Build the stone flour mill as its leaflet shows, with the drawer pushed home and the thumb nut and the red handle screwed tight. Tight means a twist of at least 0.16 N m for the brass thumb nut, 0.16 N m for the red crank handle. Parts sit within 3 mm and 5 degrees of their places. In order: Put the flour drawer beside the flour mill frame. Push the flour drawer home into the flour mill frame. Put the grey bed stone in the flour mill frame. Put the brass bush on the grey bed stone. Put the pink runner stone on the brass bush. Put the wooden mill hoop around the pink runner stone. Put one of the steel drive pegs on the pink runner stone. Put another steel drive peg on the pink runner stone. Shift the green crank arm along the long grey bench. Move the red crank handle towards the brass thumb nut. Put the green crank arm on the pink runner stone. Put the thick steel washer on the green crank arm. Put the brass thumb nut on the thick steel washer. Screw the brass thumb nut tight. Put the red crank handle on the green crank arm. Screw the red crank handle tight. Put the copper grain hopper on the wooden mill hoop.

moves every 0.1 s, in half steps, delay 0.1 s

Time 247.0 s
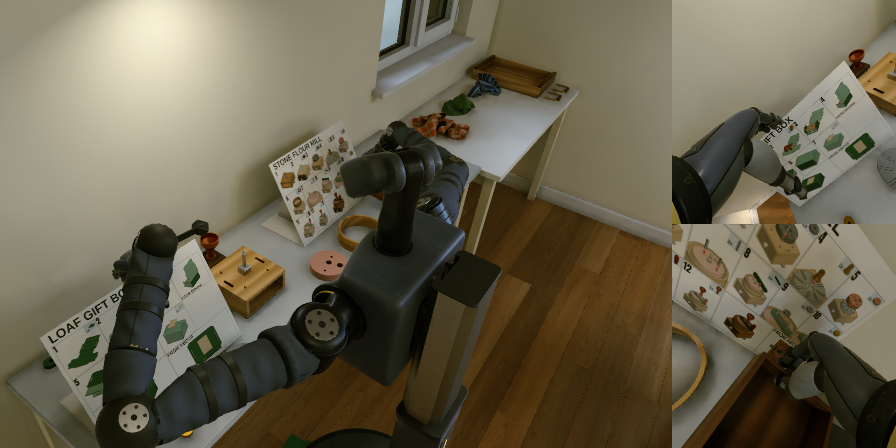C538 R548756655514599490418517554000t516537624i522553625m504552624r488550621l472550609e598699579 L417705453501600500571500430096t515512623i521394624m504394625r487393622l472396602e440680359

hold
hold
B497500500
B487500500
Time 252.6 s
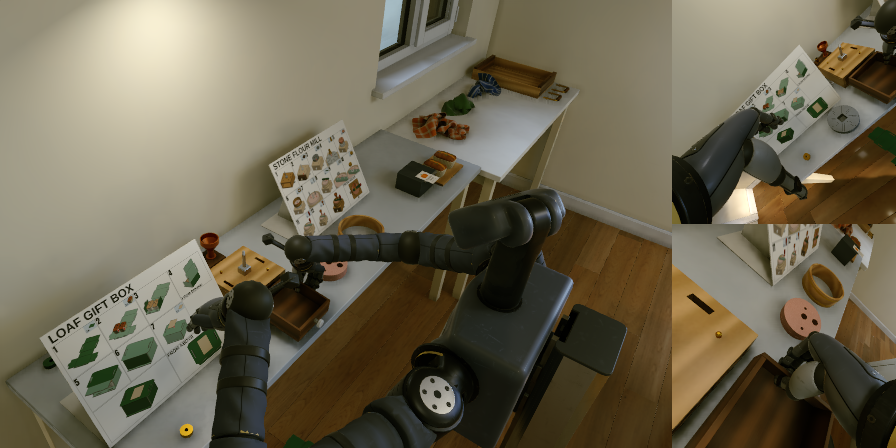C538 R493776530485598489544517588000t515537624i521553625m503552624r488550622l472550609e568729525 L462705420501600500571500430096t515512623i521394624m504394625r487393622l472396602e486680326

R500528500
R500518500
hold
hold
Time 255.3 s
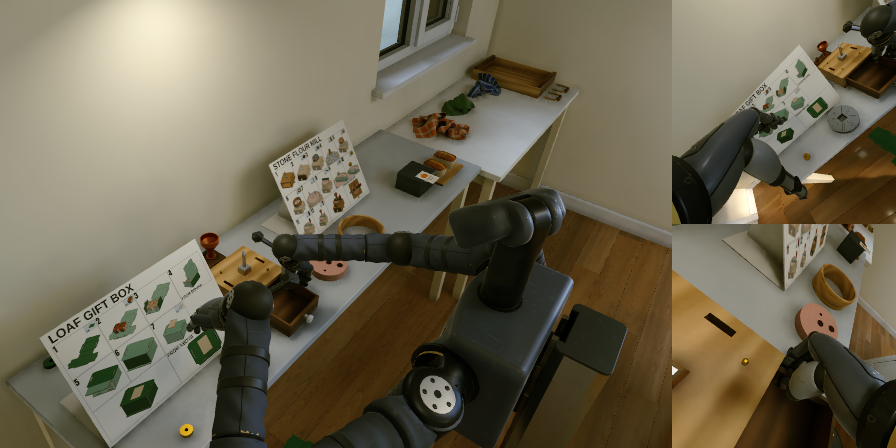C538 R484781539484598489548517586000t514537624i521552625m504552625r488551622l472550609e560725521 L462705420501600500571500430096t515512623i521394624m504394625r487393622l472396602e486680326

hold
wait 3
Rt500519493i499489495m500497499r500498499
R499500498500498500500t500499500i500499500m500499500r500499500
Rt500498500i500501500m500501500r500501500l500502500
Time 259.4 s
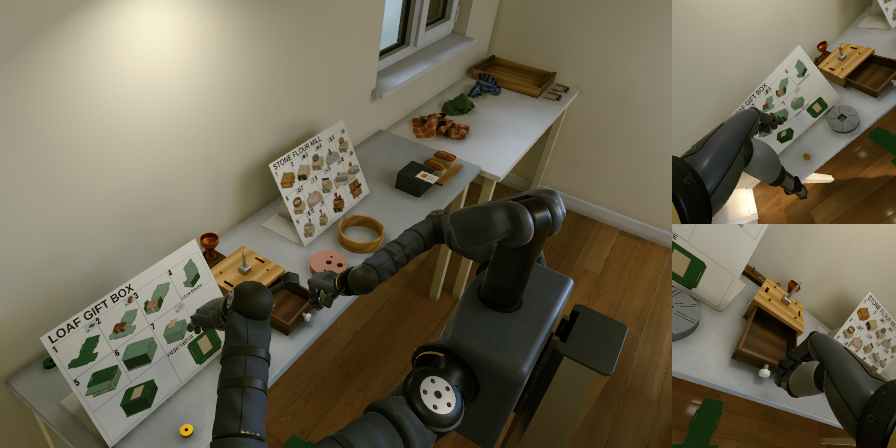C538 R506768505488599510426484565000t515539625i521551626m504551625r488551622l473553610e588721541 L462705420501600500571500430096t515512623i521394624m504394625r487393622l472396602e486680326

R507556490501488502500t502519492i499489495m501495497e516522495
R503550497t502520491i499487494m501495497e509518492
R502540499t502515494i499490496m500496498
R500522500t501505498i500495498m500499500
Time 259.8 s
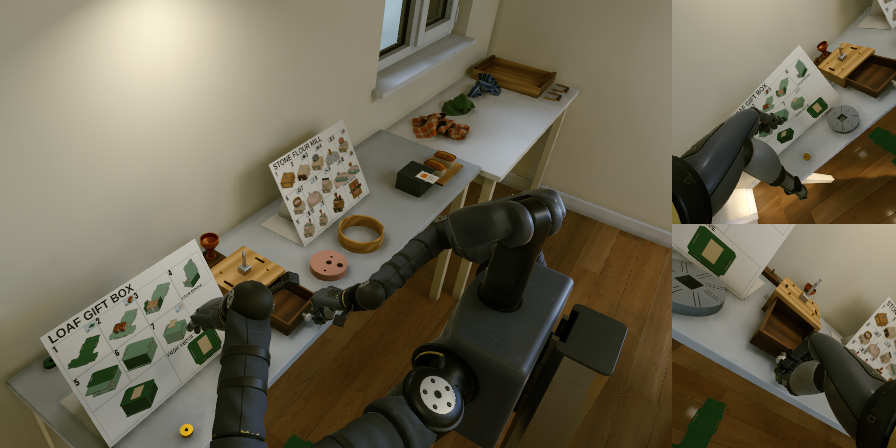C538 R508779502485598510419482556000t515544623i521551626m505549624r488551622l473553610e592725540 L462705420501600500571500430096t515512623i521394624m504394625r487393622l472396602e486680326

Rt500500499i500498499m499500500
R500500500
Rt500501499
hold
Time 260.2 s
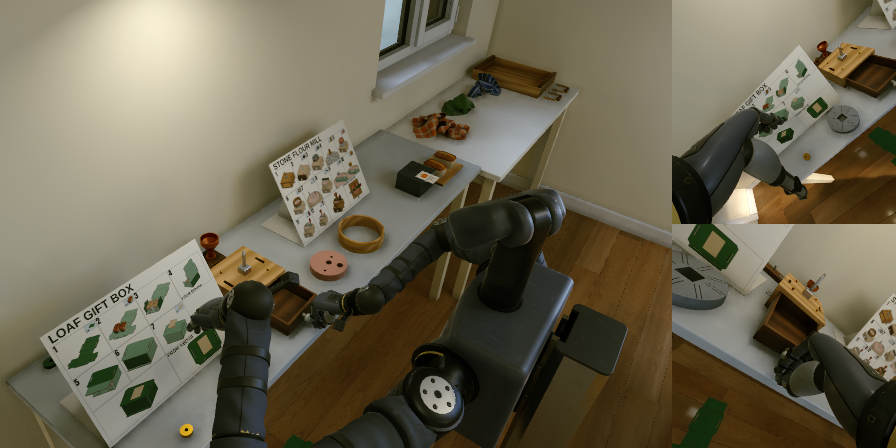C538 R508782502485598510419482556000t515542623i522551625m504549625r488551622l473553610e593726540 L462705420501600500571500430096t515512623i521394624m504394625r487393622l472396602e486680326

hold
R484498510m501500500
R468498522
R460500528
R460500528
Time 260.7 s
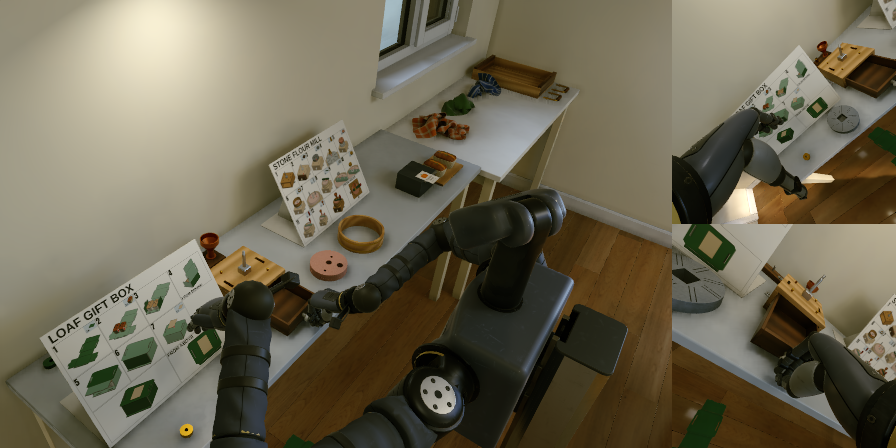C538 R504782505485598510419482556000t515541623i522551625m504549624r488551622l473553610e591726540 L462705420500600500571500430096t515512623i521394624m504394625r487393622l472396602e486680326

R458500529e479486500
R458500529e479486500
R456500535
R455504530
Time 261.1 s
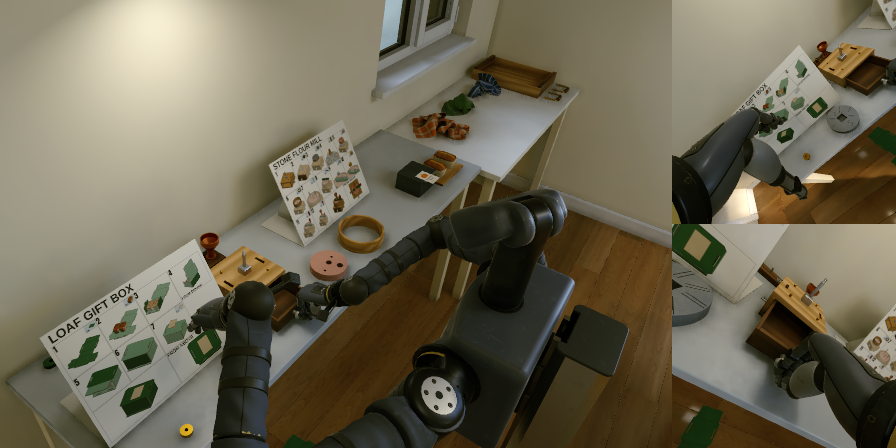C538 R496781510485598510419482556000t514540624i521547624m504547624r488551622l473553610e587723539 L463705420500600500571500430096t515512623i521394624m504394625r487393622l472396602e486680326

R452504535501500498500
R455506532
R458500527
R465498525
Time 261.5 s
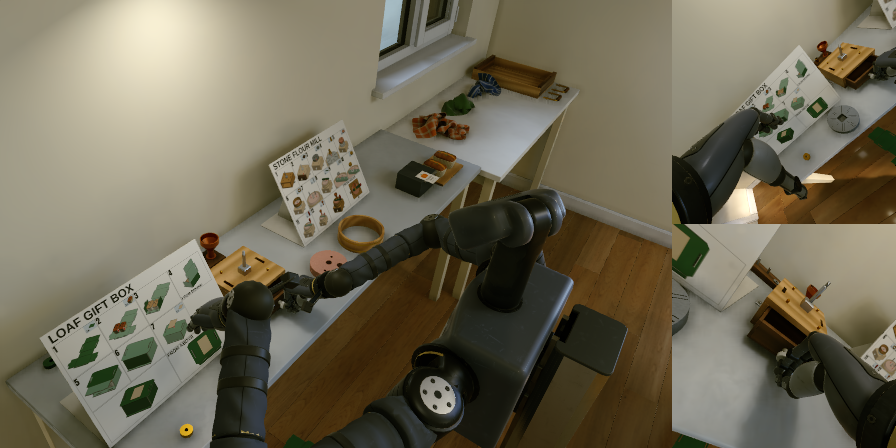C538 R487782516486599510419483556000t514540623i522550625m504549625r488551622l473553610e583723538 L462705420501600500571500430096t515512623i521394624m504394625r487393622l472396602e486680326

R473498519
R481500515e488492498
R484500512
R484500510
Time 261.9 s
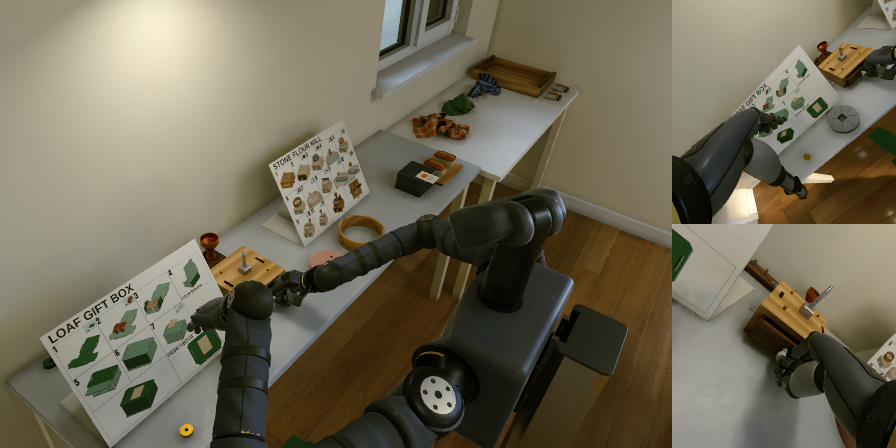C538 R481782521486599510419483556000t514540623i522550625m504549625r488551622l473553610e580722537 L462705420500600500571500430096t515512623i521394624m504394625r487393622l472396602e486680326

R485498508
R487498509
R492500506
R497500503
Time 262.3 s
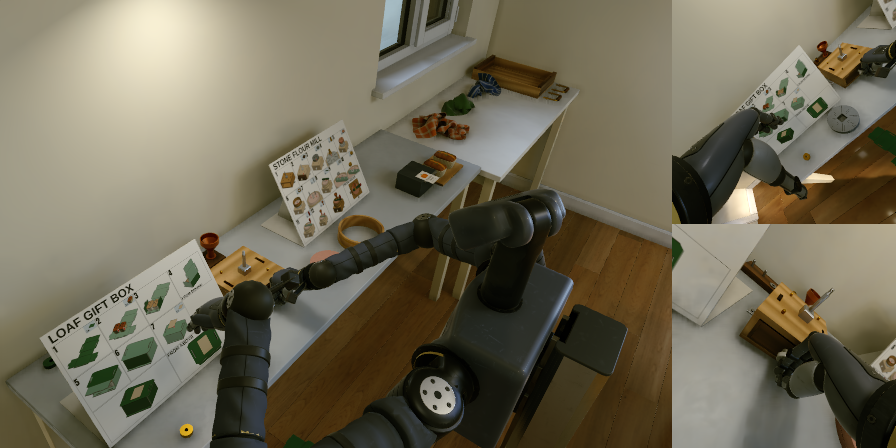C538 R478781522486599510419483556000t514540623i521549625m504549625r488551622l473553610e578721536 L462705420500600500571500430096t515512623i521394624m504394625r487393622l472396602e486680326

hold
hold
R513486491
R527468481
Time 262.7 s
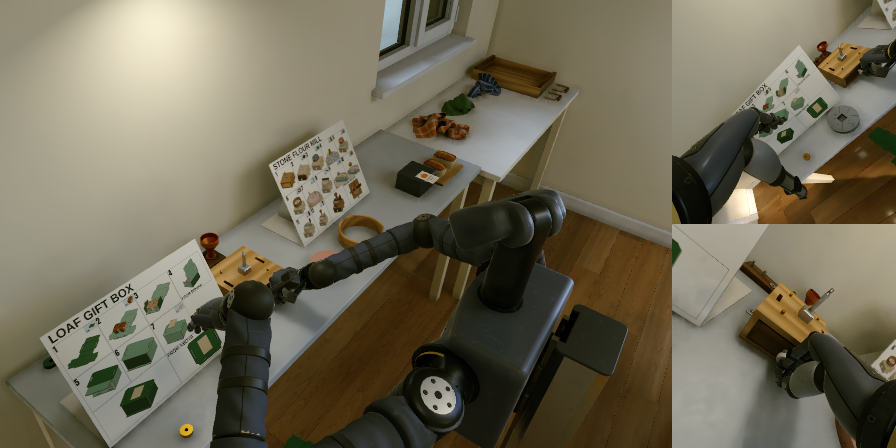C538 R479780522486598510419483556000t514540623i522550625m504549625r488551622l473553610e578721537 L462705420501600500571500430096t515512623i521394624m504394625r487393622l472396602e486680326

R536446478
R536432478e516468522
R529438482
R517456486
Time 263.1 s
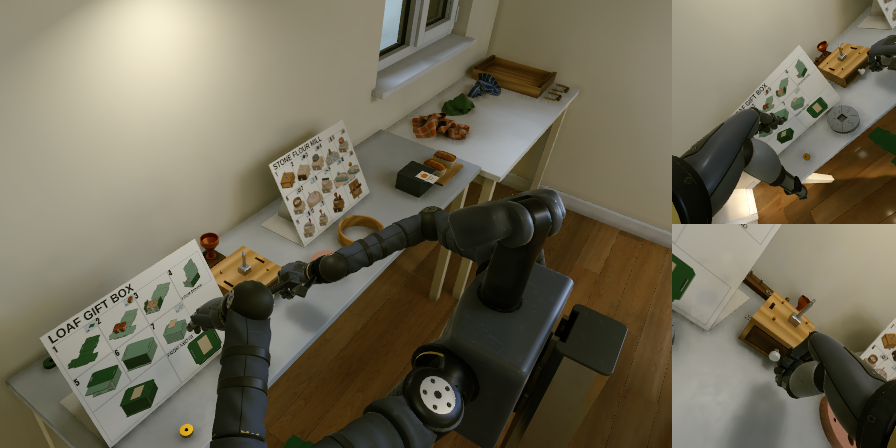C538 R485769518485598510419482556000t514541623i522550625m504550625r488551622l473553610e581717540 L462705420501600500571500430096t515512623i521394624m504394625r487393622l472396602e486680326

R508478494
hold
hold
hold
hold
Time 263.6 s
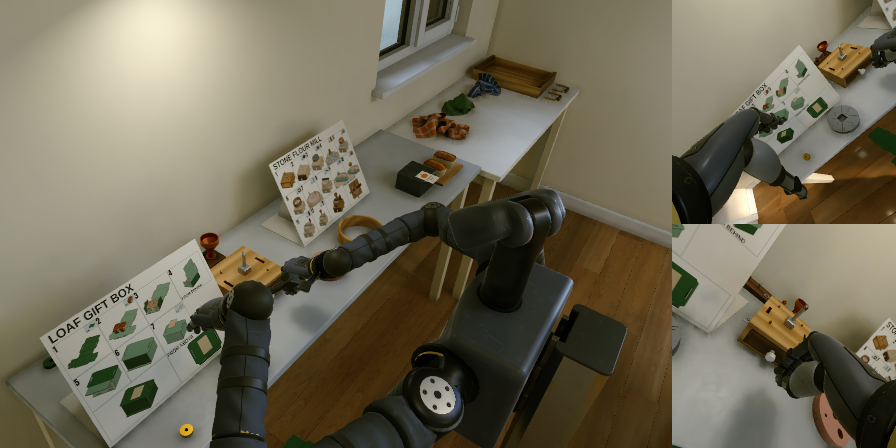C538 R487765517486599510419483556000t514541623i522550625m504550625r488551622l473553610e582715541 L462705420501600500571500430096t515512623i521394624m504394625r487393622l472396602e486680326

Ri499498500
Rt501504500 Lt500503499i500496498m500498499
Lt500511495i500486493m500492496r500495498l500498499
Lt500518489i500481488m500485491r500487492l499493495
Lt500520485i500480486m500484489r500484489l498485488
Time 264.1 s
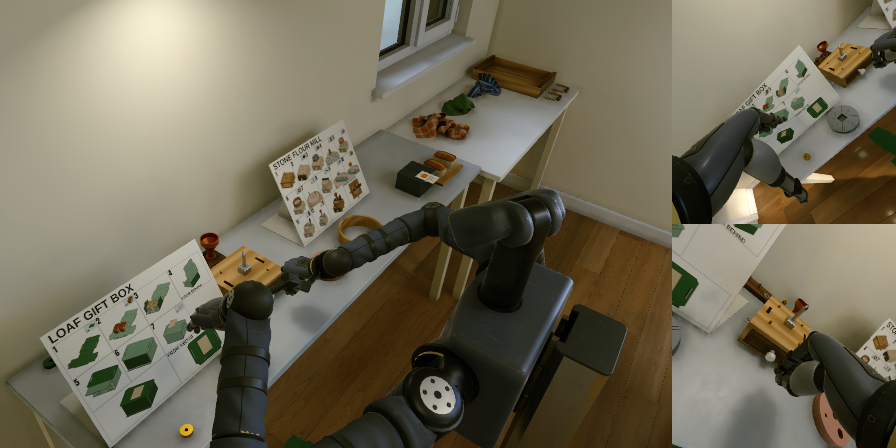C538 R487765517486599510419483556000t514541624i521551626m504550625r488551622l473553610e582715541 L462705420501600500571500430096t515519620i521389622m504389623r487391621l472395602e486680326

Lt500514488i500486488m500485488r500484488l498484485
Li500493492m500489491r500491492
Li500497496r500492494
Lr500495496
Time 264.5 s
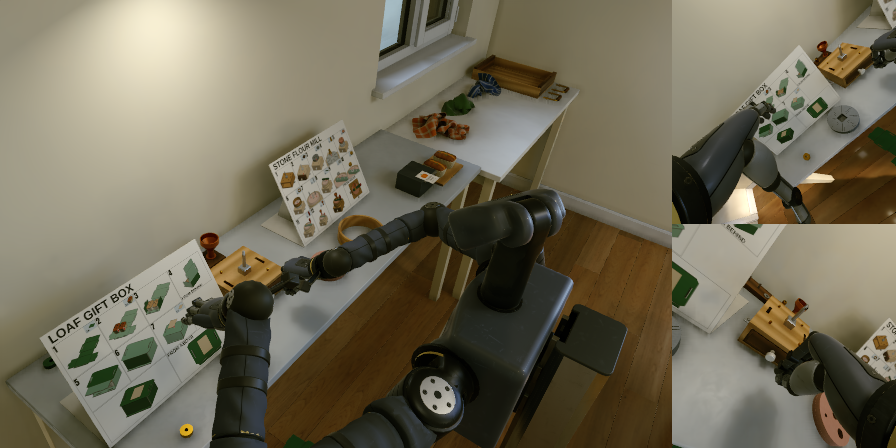C538 R487765517486599510419483556000t514541624i521551626m504550625r488551622l473553610e582715541 L462705420501600500571500430096t515536607i521371608m504371610r487373608l470380589e486680326

Ll499497496
hold
Rt501503499i500498499
Ll499497496
R506494502
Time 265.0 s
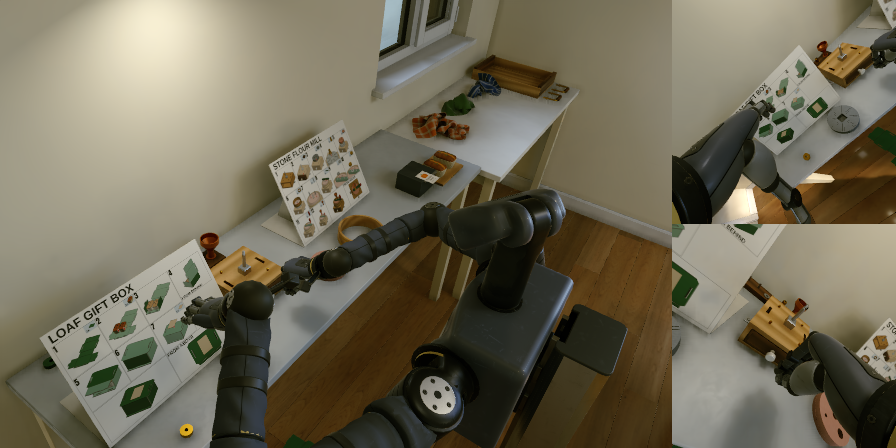C538 R487765517486599510419483556000t514541624i521550625m504550625r488551622l473553610e582715541 L462705420501600500571500430096t515536607i521371607m504369608r487369604l470379589e486680326

R521478506498498499500t501503499
R538458514499496498500i500501500 Ll499497496
R556438521497494495500
R569424527495494494500e569448536
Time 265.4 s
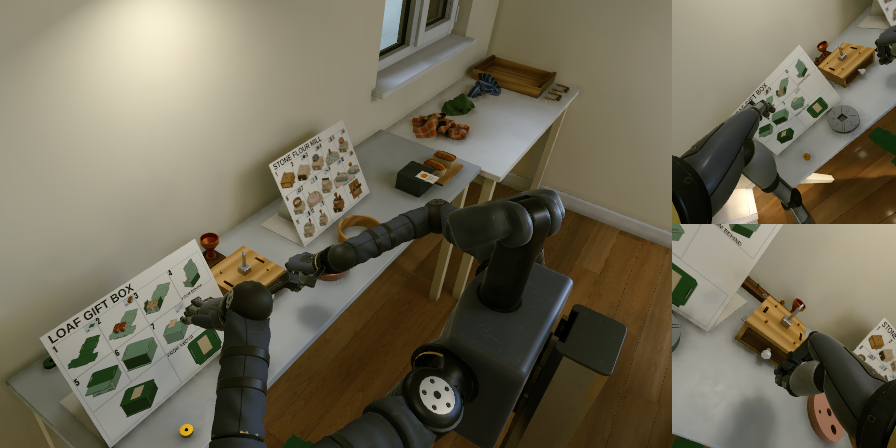C538 R491761518487599509418484555000t514540624i521548625m504550625r488551622l473553610e586712544 L462705420501600500571500430096t515536607i521371607m504369608r487369604l470379588e486680326

R579418530495494494500e579440535 Ll499497496
R582412531495492494500t501503498
R582412531496492493500
R582412531496492493500i501501500 Ll499497496
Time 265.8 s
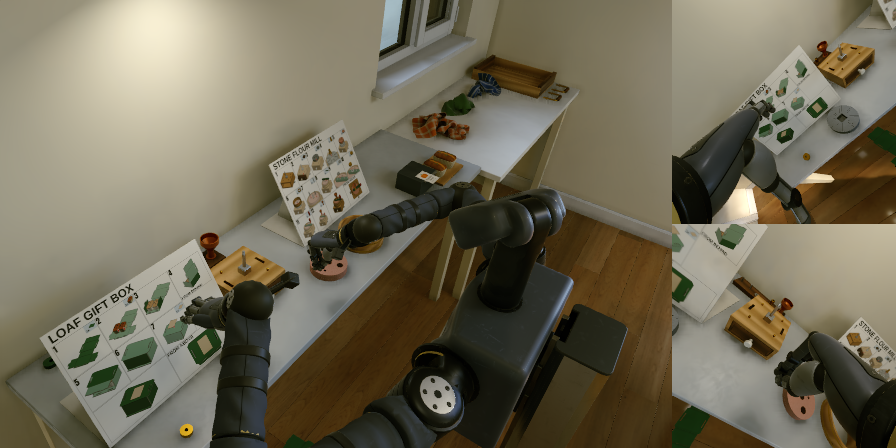C538 R507744524490599506415488551000t514540624i521548625m504550625r488551622l473553610e603701551 L462705420501600500571500430096t515536607i521370607m504369608r487369604l470378587e486680326

R582412531496494493500
R582410531496494493500
R582410531496492493500
R580414531496492493500i500502500
